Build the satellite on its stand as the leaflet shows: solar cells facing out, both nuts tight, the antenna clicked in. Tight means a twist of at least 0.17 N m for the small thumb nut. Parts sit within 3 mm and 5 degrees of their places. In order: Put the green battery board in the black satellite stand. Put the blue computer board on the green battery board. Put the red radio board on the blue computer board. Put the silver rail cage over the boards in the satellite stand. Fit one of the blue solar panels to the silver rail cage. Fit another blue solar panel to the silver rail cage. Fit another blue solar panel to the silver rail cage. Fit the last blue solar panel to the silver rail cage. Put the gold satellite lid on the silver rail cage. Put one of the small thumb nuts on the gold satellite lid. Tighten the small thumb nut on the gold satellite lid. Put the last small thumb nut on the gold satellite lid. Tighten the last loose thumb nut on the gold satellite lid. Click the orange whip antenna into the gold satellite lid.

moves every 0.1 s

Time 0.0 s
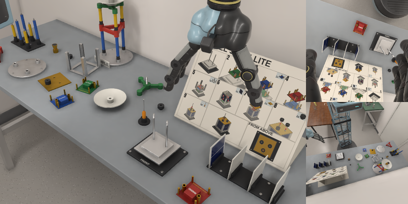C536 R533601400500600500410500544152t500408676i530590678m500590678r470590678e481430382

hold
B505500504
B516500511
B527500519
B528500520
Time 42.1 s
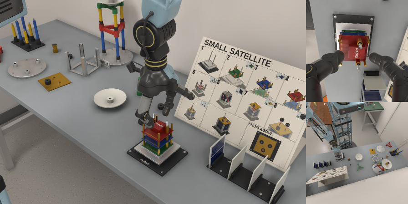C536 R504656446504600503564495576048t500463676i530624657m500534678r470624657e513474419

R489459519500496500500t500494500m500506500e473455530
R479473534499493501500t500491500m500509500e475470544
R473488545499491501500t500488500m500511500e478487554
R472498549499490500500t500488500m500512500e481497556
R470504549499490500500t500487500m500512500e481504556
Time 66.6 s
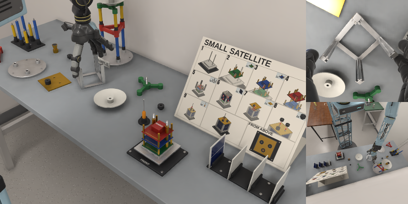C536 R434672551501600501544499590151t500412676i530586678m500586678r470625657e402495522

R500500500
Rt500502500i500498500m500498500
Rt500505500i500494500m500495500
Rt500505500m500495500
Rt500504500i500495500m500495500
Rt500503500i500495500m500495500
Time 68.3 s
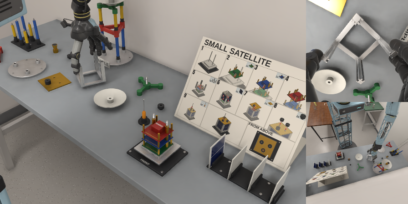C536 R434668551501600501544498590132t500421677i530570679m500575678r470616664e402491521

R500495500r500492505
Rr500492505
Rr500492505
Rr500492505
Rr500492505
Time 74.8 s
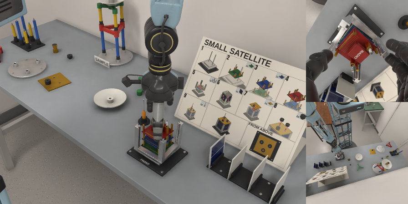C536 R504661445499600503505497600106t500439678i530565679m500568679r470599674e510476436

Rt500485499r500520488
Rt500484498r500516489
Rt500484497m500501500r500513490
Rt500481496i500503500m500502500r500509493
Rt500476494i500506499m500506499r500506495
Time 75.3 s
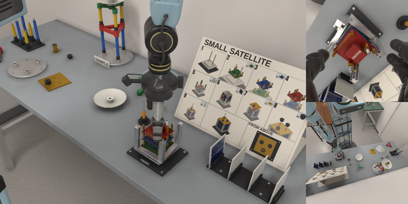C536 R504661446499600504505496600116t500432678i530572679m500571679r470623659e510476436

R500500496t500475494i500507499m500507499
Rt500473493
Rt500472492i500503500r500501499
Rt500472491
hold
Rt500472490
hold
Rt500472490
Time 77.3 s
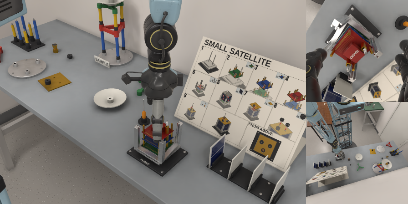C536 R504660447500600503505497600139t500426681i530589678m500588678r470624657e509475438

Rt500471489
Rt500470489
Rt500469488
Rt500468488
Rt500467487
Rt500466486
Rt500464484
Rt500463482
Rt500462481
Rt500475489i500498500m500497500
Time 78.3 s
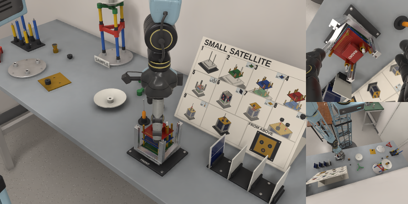C536 R504660448500600503505497600142t500423680i530589678m500588678r470624657e509475438

R500502491t500488494i500494500m500494500
R500502494t500494495i500491500m500491500
R499501498t500497496i500490500m500490500
R499500502t500499497i500490500m500489500
R500499503t500500498i500495500m500495500
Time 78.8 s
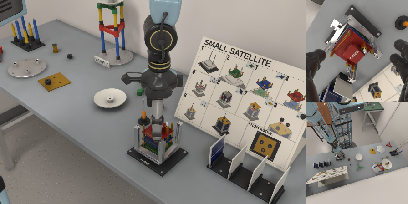C536 R504660447499600503505497600127t500425677i530577678m500576678r470624657e509475439

R500498504t500497499i500495500m500496500
R500496504t500500499
R499494504t500501499
R500492502t500503501i500497501m500496501r500499501
R500490500t500504501i500496501m500495501r500497503
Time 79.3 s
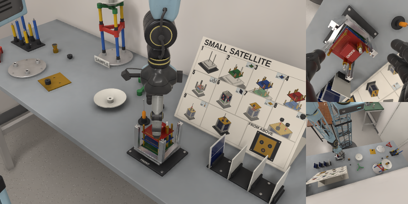C536 R504658449499600503505497600123t500425676i530572678m500572678r470624657e507473440

R500490498t500499501i500501501m500500501r500498502
R500491496t500492500i500510500m500510500r500499500
R502494492499498500500t500486499i500514499m500516499r500502498
R504497489499496500500i500513499m500514499
R505500489499495500500t500492499
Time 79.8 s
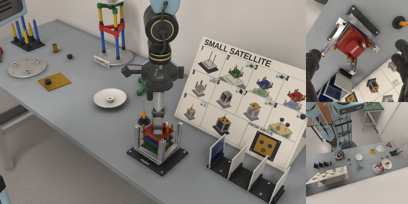C536 R505654446499600502502498600144t500415676i530582678m500583678r470624657e506469439

R505500490499495500500t500495500
Rt500498500
hold
hold
R500500500
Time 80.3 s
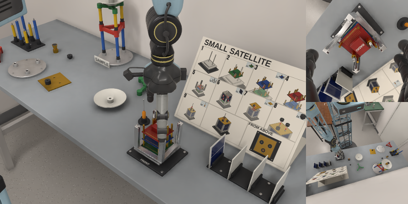C536 R506654444499600502498498600151t500411676i530586678m500586678r470625657e506469438

hold
hold
R502504495503498501500
R503508490507497503500
R504512487507497504500
R503516492505498503500
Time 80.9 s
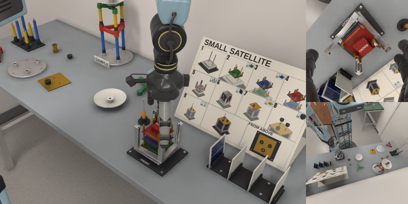C536 R507657440496600508494492600151t500411676i530586678m500586678r470625657e512473425

R499517500
R499514502
R499509500
R500504499
hold
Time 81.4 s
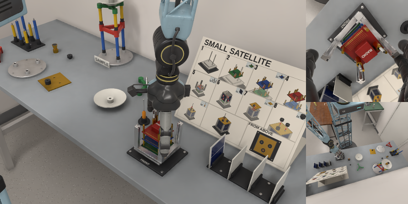C536 R507663440495599510494490599151t500411676i530586678m500586678r470625657e515479421

hold
Rt500504500i500497500m500496500
Rt500506500i500495500m500495500
Rm500495500
Rt500504500i500496500m500495500
Ri500496500m500495500
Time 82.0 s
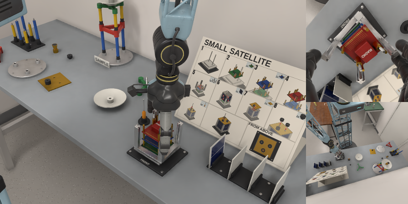C536 R507663441495599510494490599138t500418676i530580678m500579678r470625657e515479421

Rt500502500i500496500m500495500
Rt500503500i500496500m500495500
Rt500503500i500496500m500501500
Rt500502500i500496500m500501500
Rt500501500i500499500m500497500
Rt500505501i500497501m500493501r500496503
Rt500510503i500493502m500490502r500493506
R499499501500501499500t500512503i500491502m500490502r500493506
R499498502498502499500t500512502i500490501m500490501r500492506
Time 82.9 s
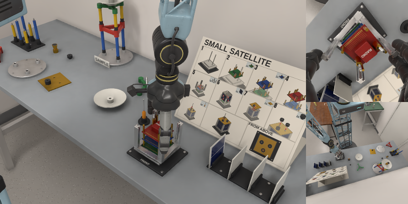C536 R507663441496599509495490599130t500421677i530574679m500575678r470619662e515479421

R499497503497503499500i500491501m500490501r500492506
R499496504497503498500r500492506
R498497504497503498500r500492505
R498498503497502499500r500492505
R498498504497503499500r500492505
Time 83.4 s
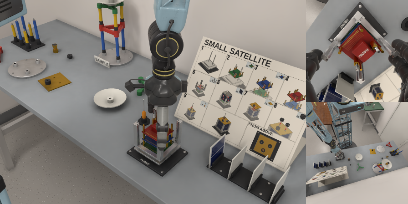C536 R506662442498600504500496600130t500421676i530574679m500575678r470607670e512477431

R499498504497503498500r500492505
R499498503497502498500r500492504
hold
Rr500495502
R500499500r500496502
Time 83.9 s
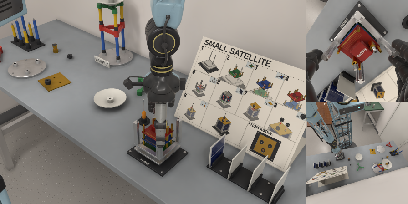C536 R506661443500600501502499600130t500421676i530574679m500574678r470597675e509476439

hold
hold
hold
R499501500500500501500
R499502500
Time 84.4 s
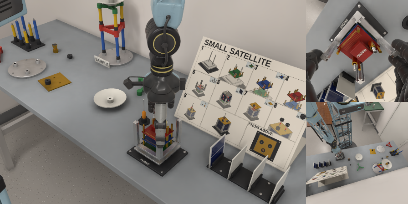C536 R506662443499600501502499600130t500421676i530574679m500574678r470594677e509477439

R499504501500500501500
R499505501
R499507500
R500507500
hold
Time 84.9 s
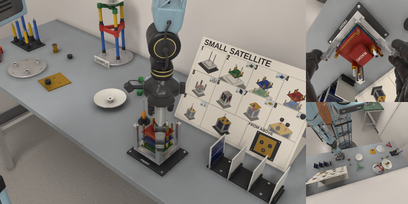C536 R506665443499600501502499600130t500421676i530573679m500574678r470594677e510480439

R500501500
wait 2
R499501500t500509502i500495501m500493501
Rt500503501i500498501m500498501
Rt500499500i500501500m500501500
hold
Rt500499500i500501500
Rt500499500i500501500m500501500
Rt500497500i500503500m500503500
Rt500494501i500508500m500509500r500510495
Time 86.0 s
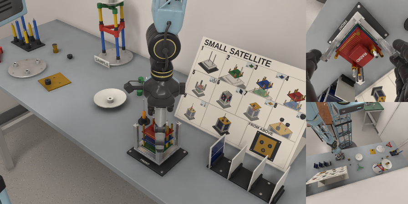C536 R505665443499600501502499600136t500418676i530576679m500577678r470594677e510480439

Rt500490500i500511500m500511500r500517491
Rt500493500i500509499m500509500r500517491
Ri500505500r500516489
Rt500501500i500502500r500513490
Rt500501500r500510492
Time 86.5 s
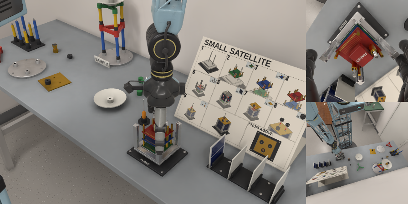C536 R505665443499600501502499600152t500409676i530588678m500589678r470616664e510480439

Rr500508493
R500499500r500505496
R501498500
R501496500
R500490500
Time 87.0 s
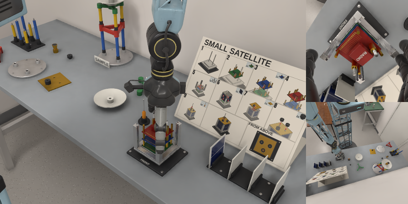C536 R506664443499600501502499600152t500410676i530588678m500589678r470625657e510479439

R500482500
R503470498500499500500
R509461495500496500500t500498500i500501500m500501500
R523467488501491501500t500497500i500502500m500502501
R537480481501486501500i500502500
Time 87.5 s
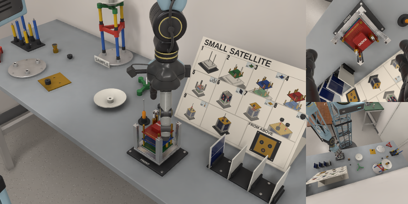C536 R510649442499600502496498600152t500408676i530589678m500590678r470625657e505465435

R547492475501483502500
R549497475501482502500m500499500
R549499476502482501500
R547501477502482500500
R543509478502484500500
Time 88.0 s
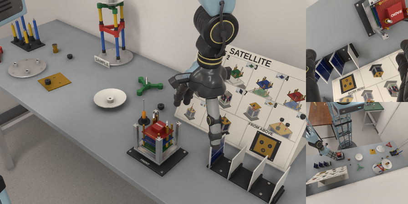C536 R535647429496600503464495593152t500407676i530590678m500590678r470625657e510466416

R537518482502487500500
R523524489501492500500e513527486
R511523495500496499500
R502514500500499499500
hold
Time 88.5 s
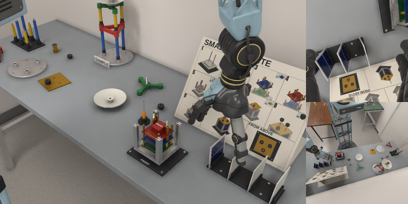C536 R546657424494600504451494587152t500407676i530590678m500590678r470625657e516478409

hold
hold
hold
hold
Ri500502499
R500500500i500511495
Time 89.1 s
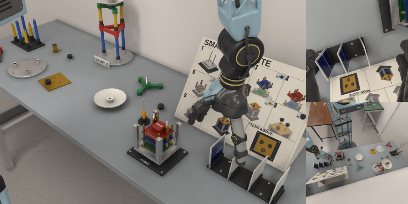C536 R546657424495600504452494587152t500407676i530591678m500590678r470625657e516478409

Ri500517491
Ri500523487
Ri500518489
Ri500516489
Ri500512491
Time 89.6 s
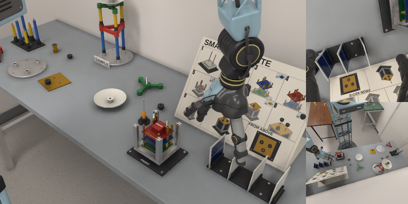C536 R546657424495600504452494587152t500407676i530616664m500590678r470625657e516478409

hold
hold
R500493500t500504500i500501499m500496500
R501487499500499500500t500507500m500493500
R503484498t500510500m500490500
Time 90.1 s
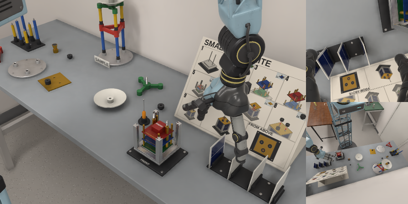C536 R546655424495600504451494587152t500411676i530624658m500586678r470625657e515476408

R505485497500498500500t500511500m500490500
R509488496500497500500t500510500m500490500
R511491495501496500500t500508500m500489500
R513496494501495501500t500507500m500489500
R514499492501495501500t500506500m500489500
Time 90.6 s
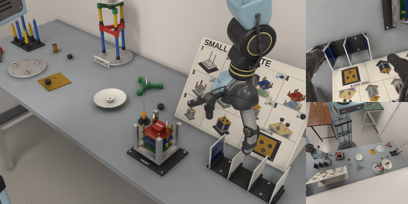C536 R550649422495600505446493584122t500424676i530623659m500570678r470625657e514472404

R514502492500495500500t500506500m500489500
R513503492500495500500t500507500m500489500
R514504493501495500500t500508499m500489500
R514504493501495500500t500508499m500489500
R514504493501494500500t500509500m500488500
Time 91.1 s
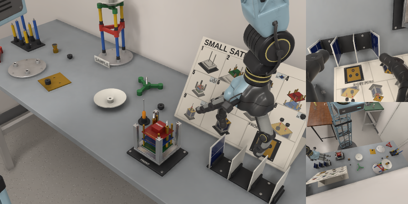C536 R558651418493600505438492578096t500434676i530622659m500554678r470625657e516477398

R514504494501495500500t500509500m500488500
R514504494501495500500t500509500m500488500
R514504493501495499500t500509500m500488500
R513504493500495499500t500509500m500488500
R513505494500495500500t500509500m500488500
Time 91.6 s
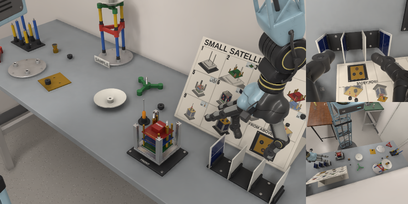C536 R565653414493600506431491572068t500446676i530622659m500537678r470625657e518482393

R512508494501495500500t500510500m500488500
R511510494501496500500t500511500m500488500
R510511494501496500500t500512500m500489500
R508512496500497500500t500512500m500494500
R507513497500498499500t500512500m500496500
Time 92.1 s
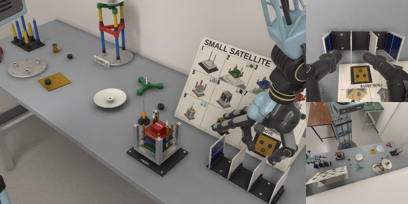C536 R571658412492599506426490566037t500460676i530623659m500521678r470625657e520490389

R505515498500498499500t500513500
R502515498t500513500
R501514499t500512500
R500508500t500503499m500495498r500499501
R500503500t500502500m500499500r500500499
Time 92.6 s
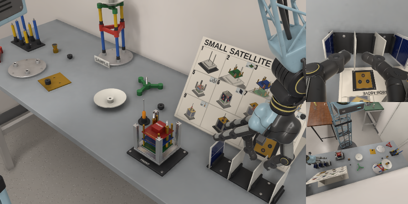C536 R572665411492599506425490565019t500476676i530622659m500518678r470625657e521497388

Rt500503500
Rt500505499m500497499r500500499
Rt500502500m500501500
Rt500502500i500503497r500503497
R500501500i500502498m500501501r500505495
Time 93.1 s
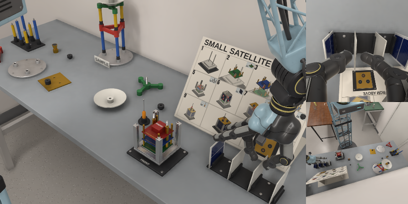C536 R572665411492600506425490565015t500479676i530623659m500517678r470619662e521497388

R500508500t500501500m500498500e502508504
R501516501t500504499i500500499m500493498r500504497
R501516501t500501500i500503497m500499500r500506495
R500511501t500502500i500505496r500504497
R499505500i500505496m500503501r500503497
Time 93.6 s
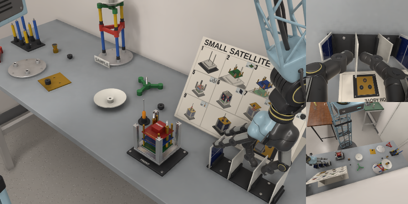C536 R573671411492599506425490565011t500481676i530623659m500515678r470623658e522502390

Ri500504496
Ri500501499
Rt500502500m500498500
Rt500505500m500495500
hold
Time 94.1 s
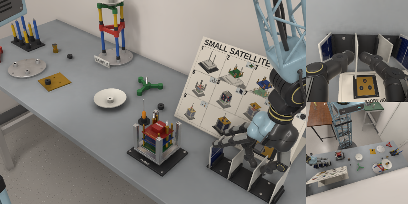C536 R573671411492600506425490565007t500484676i530623659m500514678r470624657e522503390

Rt500505500m500495500
Rt500505500m500495500
Rt500505500m500495500
Rt500503499m500495498
Rt500509495i500499501m500485492r500495504
